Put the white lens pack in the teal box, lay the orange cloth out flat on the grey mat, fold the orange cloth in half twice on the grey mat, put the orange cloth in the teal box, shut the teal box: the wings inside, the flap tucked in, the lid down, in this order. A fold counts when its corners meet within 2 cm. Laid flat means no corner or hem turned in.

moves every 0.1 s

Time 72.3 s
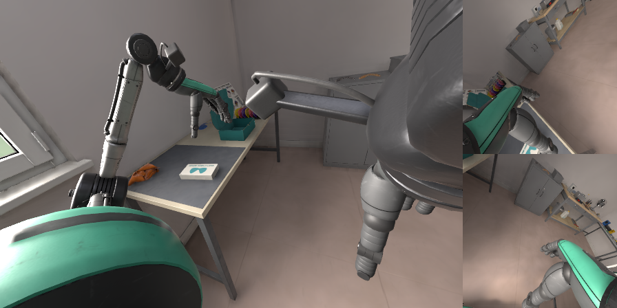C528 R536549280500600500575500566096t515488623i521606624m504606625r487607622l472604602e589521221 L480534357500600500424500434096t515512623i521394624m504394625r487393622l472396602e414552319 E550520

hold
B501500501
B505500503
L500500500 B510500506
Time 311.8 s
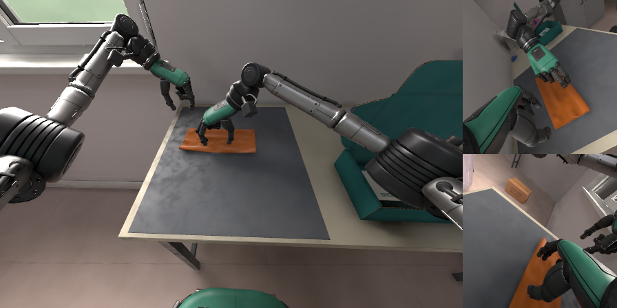C548 R488588343500600500400500504060t515512624i524587626m506587625r490541566l478539559e571550287 L459571367500600499400500504027t515482624i515424626m507457575r490460567l478462560e424543293 E503534

R499511500t501509500i500492500m500492499r500500498l501500499e501502500
R499510500t500499500i500498500m500498500r500500501l501500500
R499508499500500501500i500499500
R499506499l500500501
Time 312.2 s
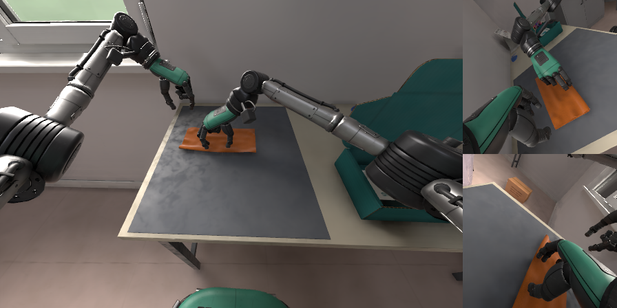C548 R487592343499600500400499504055t515512624i524583626m506583625r490540566l479539559e571551287 L459571367500600499400500504027t515482624i515424626m507457575r490460567l478462560e423543292 E503534

R499505499t500498500
R499503500
hold
R500500500 L500500500500501500500
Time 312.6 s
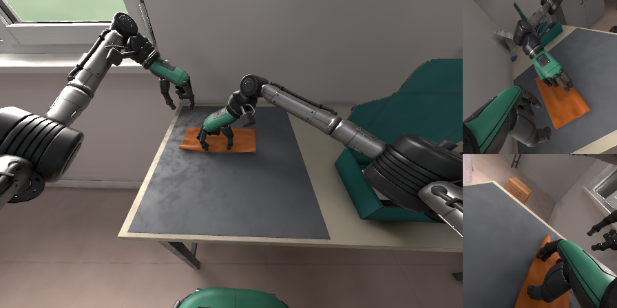C548 R487594343499600500400499504058t515510624i524583626m506584625r490541566l479539560e571552287 L459571367500600499400500504027t515482624i515424626m507457575r490460567l478462560e423543292 E503534

hold
hold
R500501499
R500503499
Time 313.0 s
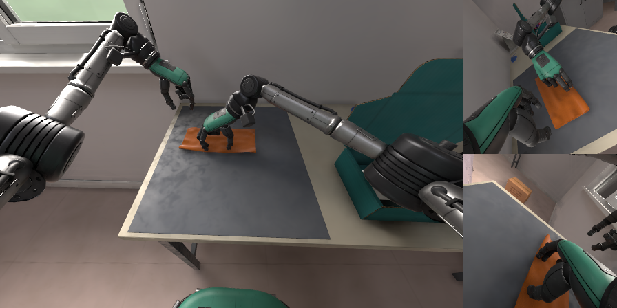C548 R487594343499600500400499504058t515510624i524583626m506584625r490541566l479539560e571552286 L458571367500600499400500504027t515482624i515424626m507457575r490460567l478462560e424543293 E503534

R500504500
R500505500
hold
L500500500
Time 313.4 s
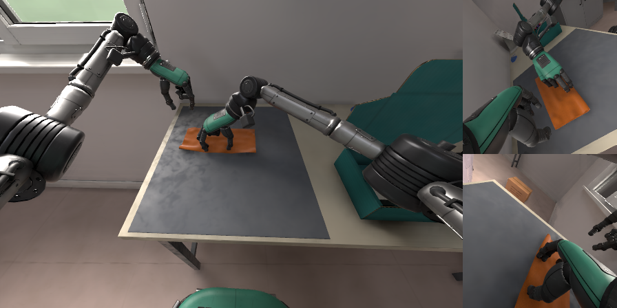C548 R487595343499600500400499504058t515510624i524583626m506584625r490541566l479539560e571552287 L459571367500600499400500504027t515482624i515424626m507457575r490460567l478462560e424543293 E503534

hold
hold
R501504500
hold
Rt501500500
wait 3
R500504500500500500500
R500504500500500499500
hold
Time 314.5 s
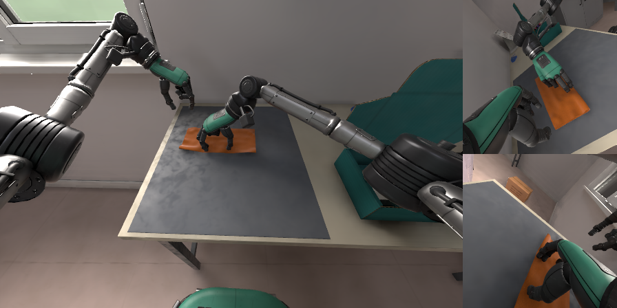C548 R487594343500600501400500504058t515510624i524583626m506583625r490541566l479539560e570552287 L459570367500600499400500504027t515482624i515424626m507457575r490460567l478462560e424543293 E503534

hold
Rt501501500
Ri500501499
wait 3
R501504499502500500500
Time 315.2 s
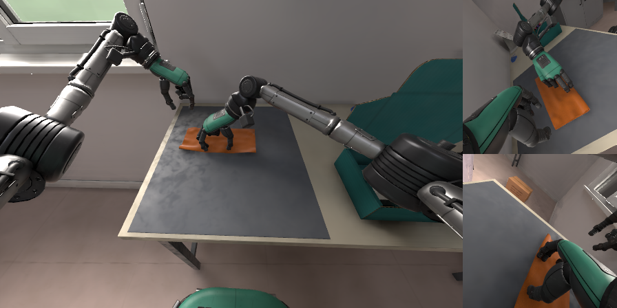C548 R487595343500600501400500504059t515510624i524584625m507584625r490541566l479539560e571552287 L459570367500600499400500504027t515482624i515424626m507457575r490460567l478462560e424543293 E503534

R501504499504500500500t501501501i500500501m499500500
hold
hold
hold
R500505500500500500500m501500500
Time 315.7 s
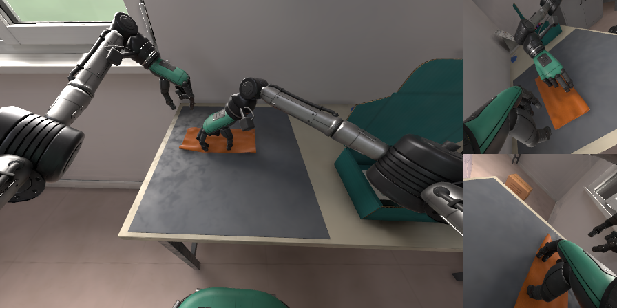C548 R487594343500600505400500503058t515510625i524584626m506583625r490541566l479539560e572552286 L459570367500600499400500504027t515482624i515424626m507457575r490460567l478462560e424543293 E503534

Rt500505500i500498500m501497500r500500499l500500499
Rt500509499i500496500m500495500r500500497l500500497
Rt501514498i500494499m500493499
Rt501524496i499488499m500489498r500500497
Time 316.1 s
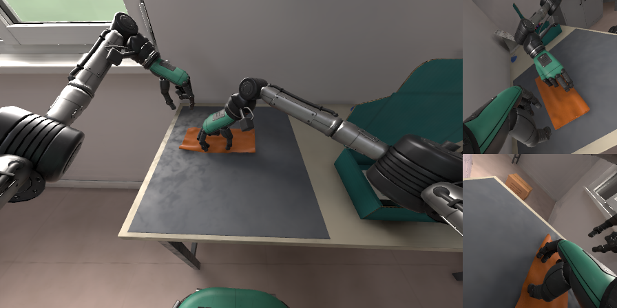C548 R487594343500600505400500503051t515515624i524583625m506579625r490541564l479539557e572552286 L459570367500600499400500504027t515482624i515424626m507457575r490460567l478462560e424543293 E503534

R501504500t502528494i499483498m500487497r500500497l501501498
Rt502524494i499482498m500487497l501501498
Rt501516495i499482497m500489498r500500497l501501498
R502504500t501510497i499485497m500491498r500500497l500500498
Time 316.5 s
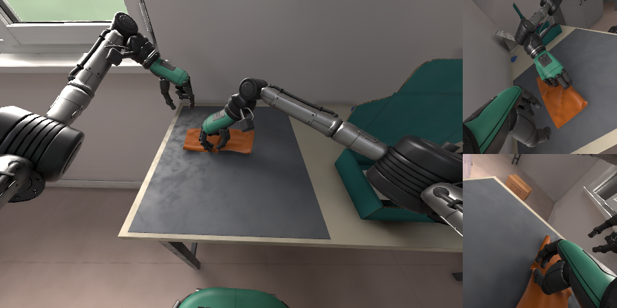C548 R487595343499600505400499503008t517543618i523568624m506564622r490541561l479540555e572553286 L459570367500600499400500504027t515482624i515424626m507457575r490460567l478462560e424543293 E503534

R502504500t501507498i499487498m500492499l500500498
Rt500506499i499490498m499493499r500501497l500500498
R502504500t500505499i499491498m499494499l500501498
Rt500506499i499491498m500495500
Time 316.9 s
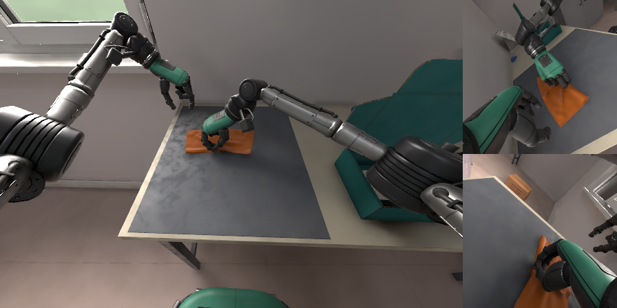C548 R487595343499600505400499503000t517550617i522559623m505555621r490541558l479541552e572553286 L459570367500600499400500504027t515482624i515424626m507457575r490460567l478462560e424543293 E503534

Rt501506498i499491498m500495499r500501498l500501499
R502505500t501507498i499490498m500495499l500501499
Rt501508497i499489497m500494498r499501499
Ri499490497m500494498r499501499
